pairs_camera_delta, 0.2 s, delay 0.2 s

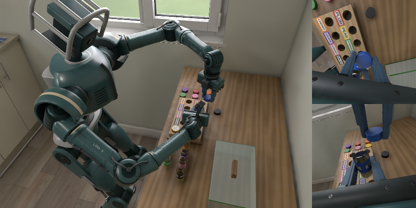R 196 25 1174, 27 -37 89, 96 15 -23, 29. L 240 -32 1166, 4 73 69, 70 47 -54, 36. Base. Camera 1752, -5 -74 -67

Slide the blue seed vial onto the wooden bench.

R: position x=-51 y=+56 z=-60 rotation rx=-0.1 ry=+1.0 rz=+0.8 grip=-29 | L: position x=+57 y=+35 z=+69 rotation rx=-0.3 ry=-0.3 rz=-0.2 grip=-10 | base forward=+0 left=+0 turn_left=+0.0
